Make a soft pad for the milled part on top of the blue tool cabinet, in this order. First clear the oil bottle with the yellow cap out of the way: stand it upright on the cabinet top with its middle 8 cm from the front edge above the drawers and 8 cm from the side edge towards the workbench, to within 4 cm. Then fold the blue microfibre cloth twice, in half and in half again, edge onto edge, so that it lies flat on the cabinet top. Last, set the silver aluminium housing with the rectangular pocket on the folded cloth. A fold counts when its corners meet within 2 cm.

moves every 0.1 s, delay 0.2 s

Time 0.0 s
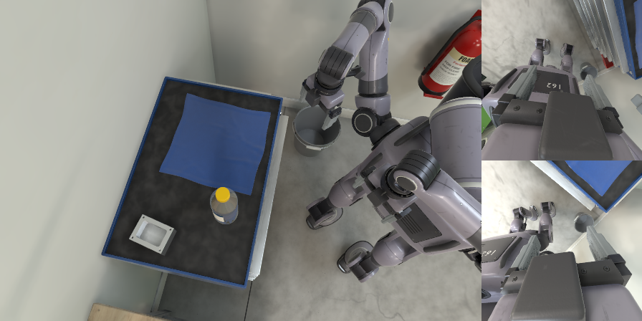C568 R549704368499600500446500584094e587672425 L576697300500600501445499584094e630659256

hold
R500500499
R501501496498501499500
R503501491495504498500
R505502484492506496500
R507501477488509494500
R509500471485512491500
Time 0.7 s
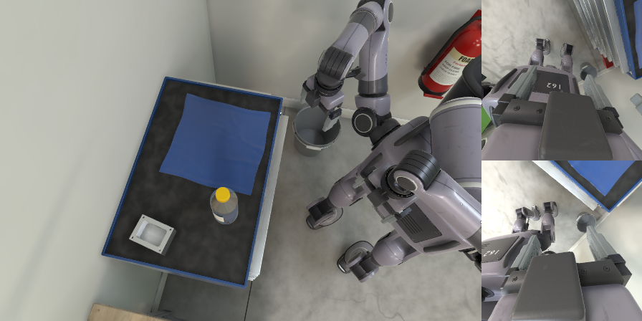C568 R550705366501600495449505586094e587672425 L576697300500600501445499584094e630659256

R511497465483515488500
R513493460481518484500
R514487456479522480500
R514481453477525475500
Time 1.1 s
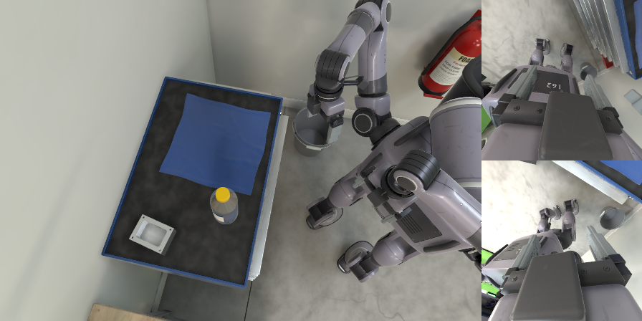C568 R554704352512595472467530590094e585672425 L576697301500600501445499584094e630659256

R512473452477527469500
R508465453478529463500
R502458455479531457500
R494452459480532451500e491506503
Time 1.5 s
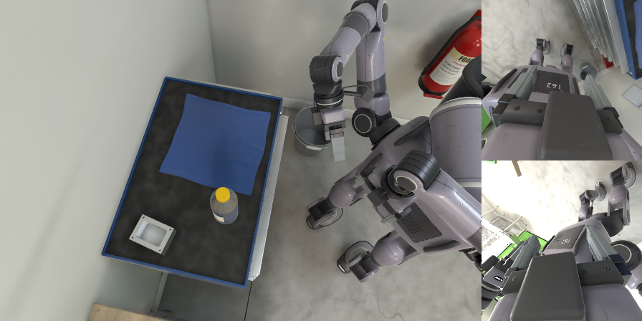C568 R559695333529572437517560578094e583673425 L576697301500600501445499584094e630659256

R484449465481532445500e490507503
R472449472482531440500e490506503
R461452480483529436500e491505503
R451459488484527432500e491506502
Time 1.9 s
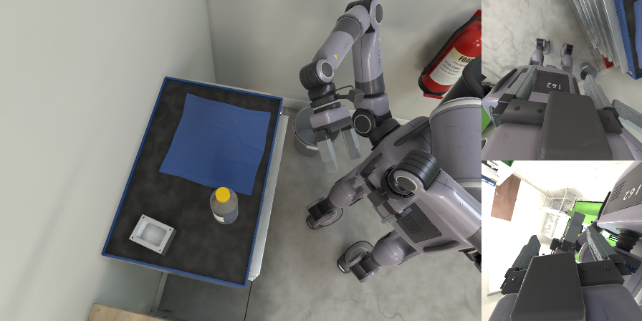C568 R555675317529527408585537538094e579674425 L576697300500600501445499584094e630659256

R442471495484524429500
R437484502484522428500
R436497507484520428500
R438511511484518428500
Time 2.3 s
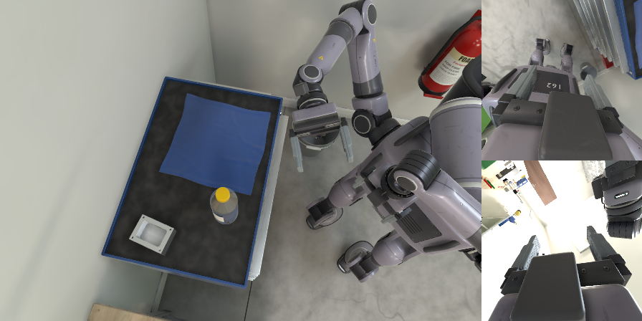C568 R534660312499488401586449505094e576676425 L576697300500600501445499584094e630659256

R441524513484517430500
R448534515484516433500
R458541515485515436500
R468545515486514441500
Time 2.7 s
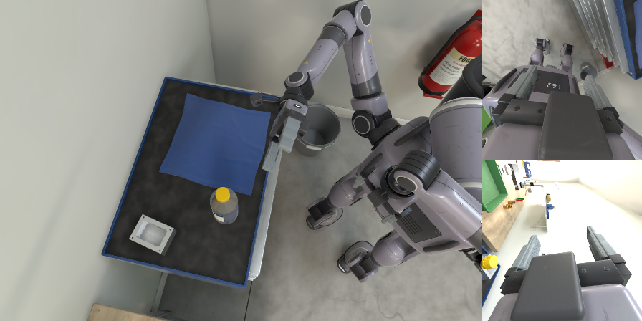C568 R509666317460488409503401512094e572678425 L576697300500600501445499584094e630659256

R477546513487514446500
R485546511489513450500
R493542509491512456500
R498539508492511461500
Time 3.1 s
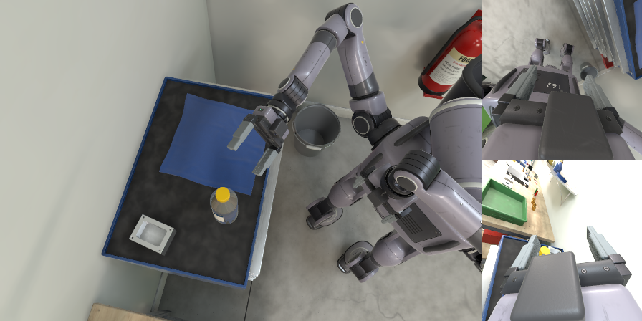C568 R496684322442512420434436538094e570679425 L576697301500600501445499584094e630659256

R501533507493510467500
R504526504495508473500
R504520503497506479500
R503514503498504486500
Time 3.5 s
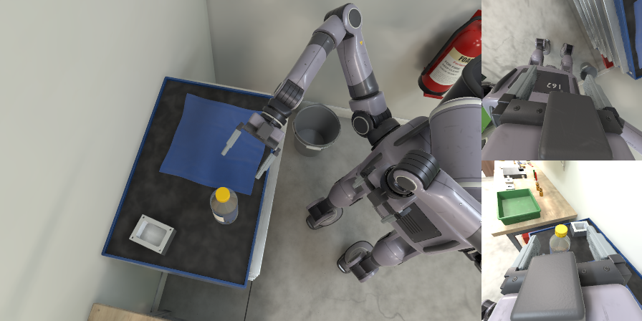C568 R495700325444535425418484554094e568680425 L576697300500600501445499584094e630659256

R502508502499502493500
hold
hold
R499501498500500500478
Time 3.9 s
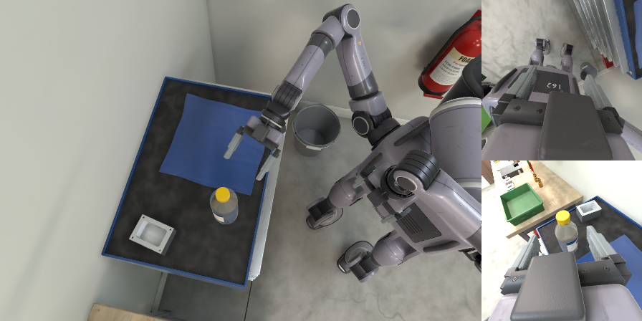C568 R497705326447542427419500559094e568680425 L576697300500600501445499584094e630659256

R492506490
R484511482
R479514476
R478514475
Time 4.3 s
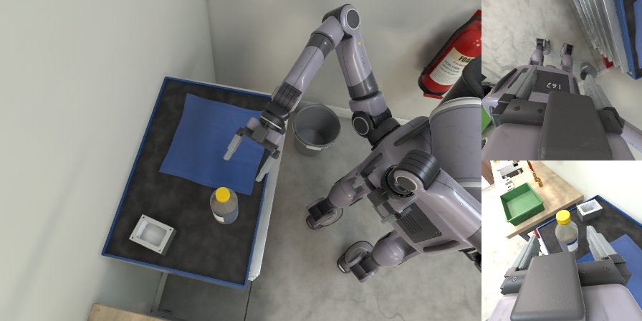C568 R494707324447542427419500559089e564678421 L576697301500600501445499584094e630659256

R480513477
R483512480
R486510482
R489509484
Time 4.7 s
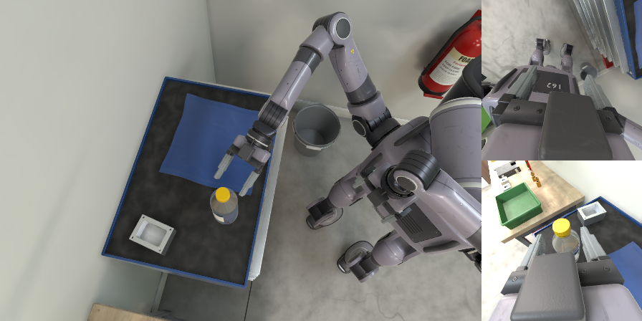C568 R486712314447543427419500559072e556674410 L576697300500600501445499584094e630659256

R494505490
R498502496
R500500500
hold
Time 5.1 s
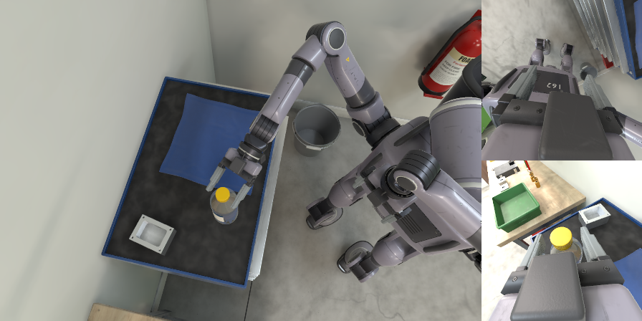C568 R482716308447542427419500559072e553673404 L576697300500600501445499584094e630659256

hold
hold
R500500500500500500460
R500500500500500500460
R500500500500500500460
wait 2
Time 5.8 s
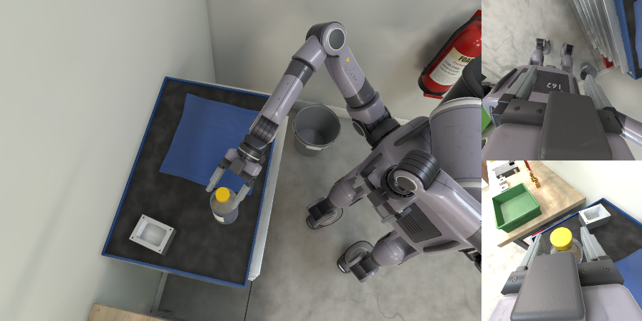C568 R482716308447542427419500559072e553673404 L576697300500600501445499584094e630659256

R500500500500500500460
R500500500500500500490
R500500500500500500490
R500500500500500500490
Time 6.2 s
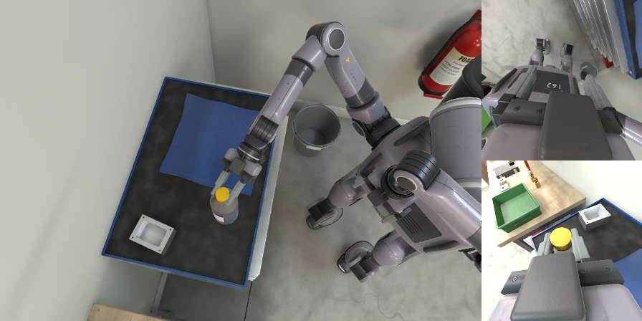C568 R482716308447542427419500559037e553673404 L576697300500600501445499584094e630659256

hold
hold
hold
hold
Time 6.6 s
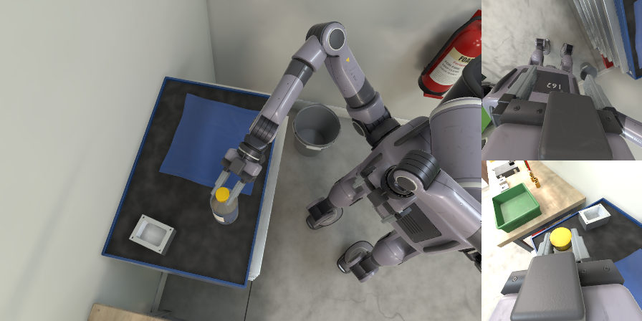C568 R482716308447542427419500559037e553673404 L576697300500600501445499584094e630659256

hold
R500489497
R499481493500501500500
R499480487499502501500
R500491482499502501500
R499496481499503500500
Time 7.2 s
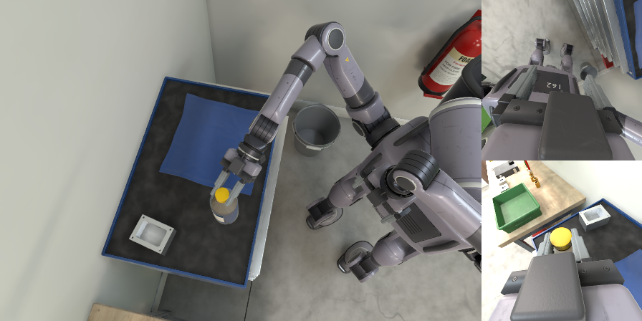C568 R481711306446543427420500559037e553671402 L576697301500600501445500584094e630659256

R498498482500503500500e502487475
R499497481500503501500e494498483
R498497470500504501500e484507482
R497498459500505500500e474516476
